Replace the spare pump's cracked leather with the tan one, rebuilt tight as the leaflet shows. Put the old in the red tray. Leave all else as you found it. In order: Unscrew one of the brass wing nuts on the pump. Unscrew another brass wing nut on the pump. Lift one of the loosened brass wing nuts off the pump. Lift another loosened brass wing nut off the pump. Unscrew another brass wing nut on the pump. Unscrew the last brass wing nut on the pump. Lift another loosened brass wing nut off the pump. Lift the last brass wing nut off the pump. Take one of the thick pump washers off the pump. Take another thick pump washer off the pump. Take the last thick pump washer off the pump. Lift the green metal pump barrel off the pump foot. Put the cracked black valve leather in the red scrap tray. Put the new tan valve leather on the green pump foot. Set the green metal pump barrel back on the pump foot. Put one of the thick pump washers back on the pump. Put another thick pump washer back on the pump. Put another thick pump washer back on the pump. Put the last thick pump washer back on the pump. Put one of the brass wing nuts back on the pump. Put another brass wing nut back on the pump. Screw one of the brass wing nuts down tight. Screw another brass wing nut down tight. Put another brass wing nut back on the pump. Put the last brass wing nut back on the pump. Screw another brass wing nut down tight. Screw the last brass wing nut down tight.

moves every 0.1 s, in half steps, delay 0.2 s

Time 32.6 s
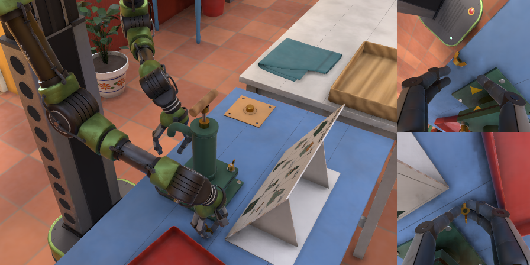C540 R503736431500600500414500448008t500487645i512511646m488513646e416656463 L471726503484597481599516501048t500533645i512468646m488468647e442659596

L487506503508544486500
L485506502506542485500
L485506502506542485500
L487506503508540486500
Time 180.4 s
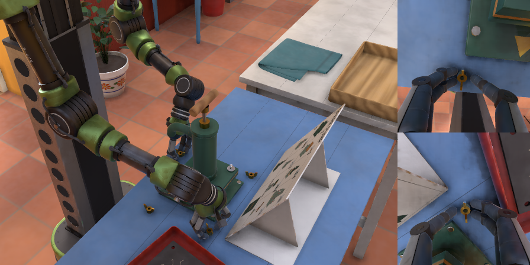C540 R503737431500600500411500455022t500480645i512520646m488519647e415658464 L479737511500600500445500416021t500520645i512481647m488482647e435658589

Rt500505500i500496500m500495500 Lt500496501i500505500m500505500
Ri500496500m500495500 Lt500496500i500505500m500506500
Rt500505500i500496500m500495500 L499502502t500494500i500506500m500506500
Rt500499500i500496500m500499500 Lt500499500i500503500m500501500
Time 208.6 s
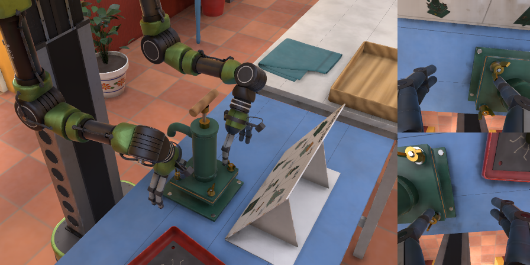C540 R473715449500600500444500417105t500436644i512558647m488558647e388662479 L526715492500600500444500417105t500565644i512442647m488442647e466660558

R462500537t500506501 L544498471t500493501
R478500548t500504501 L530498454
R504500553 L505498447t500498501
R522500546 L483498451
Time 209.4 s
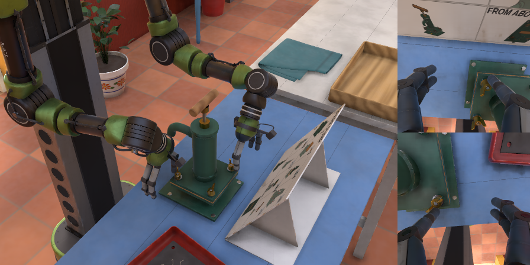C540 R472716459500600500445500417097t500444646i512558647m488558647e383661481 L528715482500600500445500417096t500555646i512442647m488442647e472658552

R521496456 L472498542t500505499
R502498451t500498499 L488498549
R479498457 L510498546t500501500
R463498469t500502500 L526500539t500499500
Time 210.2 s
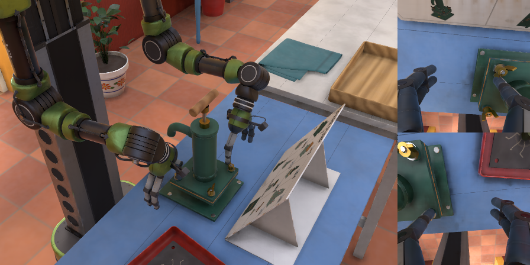C540 R471715450500600500444500417103t500437644i512558647m488558647e387662480 L527716492499600500444500417104t500564645i512442647m488442647e468660558

Rt500506502 Lt500493501
Rt500507502 Lt500492502
Lt500491502
Rt500508501 Lt500491502
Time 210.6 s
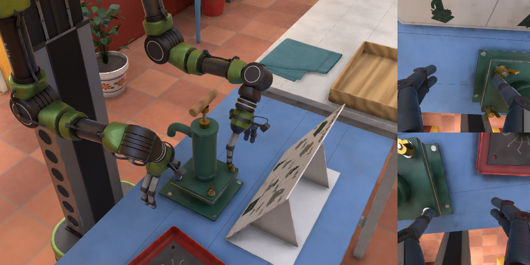C540 R470715450501600499442500418103t500437645i512558647m488558647e385662480 L528716492499600500442500419104t500563644i512442647m488442647e469660557

Rt500508501 Lt500490502
Rt500509501 Lt500490502
Lt500489502
Rt500509501
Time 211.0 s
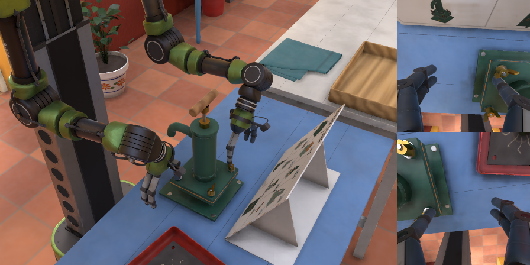C540 R470715450501600499442500419102t500438645i512558647m488558647e385662480 L528716492499600500442500419103t500562645i512442647m488442647e469660557

R499502502t500510501 L500496500t500488502
R516502496 L485496502
R521486498 L477480500t500488501
R520460502t500506501 L480458498
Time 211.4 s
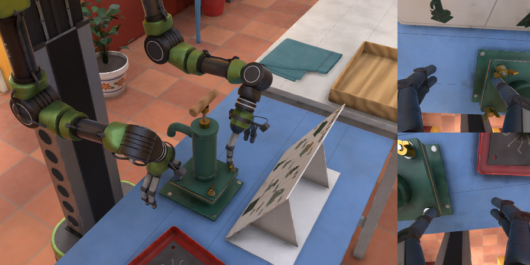C540 R471715450500600500443500418098t500443645i512558647m488558647e387662480 L527715492500600500442500418099t500559646i512442647m488442647e468660557

R504442493t500497500 L494442507t500502499
R484440475t500494500 L513440527t500507499
R463454448t500493499 L533454553t500508499
R450470428 L548468574
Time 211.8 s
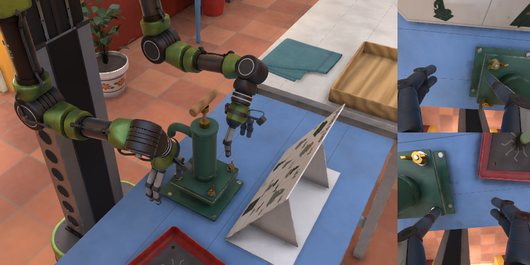C540 R473707448500600500444500417095t500445646i512558647m488558647e389662478 L526707493500600500444500417094t500553646i512442647m488442647e466660559

R448482427 L549482576t500503500
R457486438 L542486564
R472490461 L526492541
L513494520
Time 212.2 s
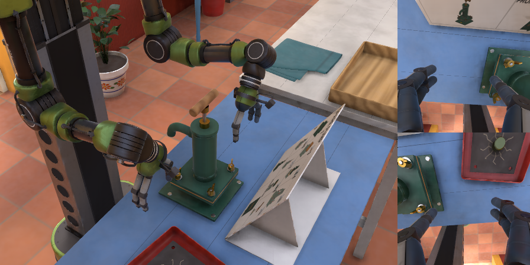C540 R465703436501600500444501417100t500441645i512558647m488558647e391662477 L534703505500600499444500417100t500559646i512442647m488442647e468660560

hold
hold
hold
hold
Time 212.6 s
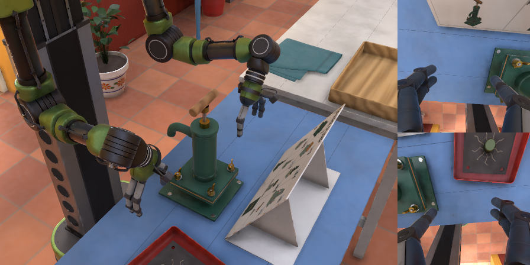C540 R463703434500600500445500417100t500441645i512558647m488558647e391662477 L536702508500600500444500417100t500559646i512442647m488442647e469660561

hold
L498500501
hold
hold
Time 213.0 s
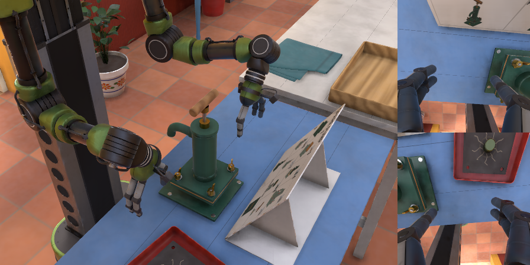C540 R463703434500600500445500417100t500441645i512558647m488558647e391662477 L536702508500600500444500417100t500559646i512442647m488442647e469660561

hold
hold
hold
hold
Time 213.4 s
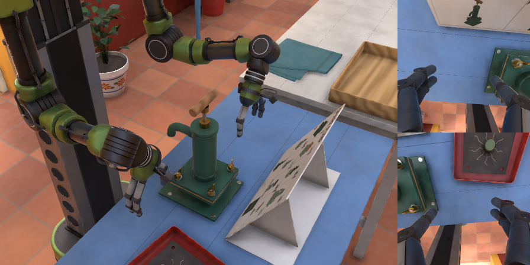C540 R463703434500600500445500417100t500441645i512558647m488558647e391662477 L535703508500600500444500417100t500559646i512442647m488442647e469660561

done
